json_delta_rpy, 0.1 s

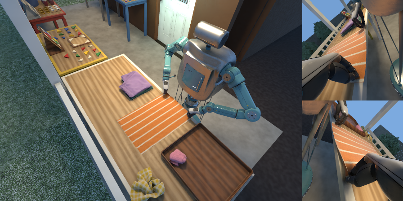R 240 -175 818, 3 2 -100, 71 70 4, 0, tips 16 38 125, 20 47 124, 5 47 124. L 237 170 818, 2 -3 -100, -62 78 -4, 0, tips 13 -51 122, 22 -48 124, 4 -49 124. Base. Camera 1022 558 1970, -41 -49 -77, -80 60 4

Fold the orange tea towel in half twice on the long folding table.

{"right": {"position": {"x": -0.5, "y": -0.5, "z": 0.5}}, "left": {"grip": 0.01}}
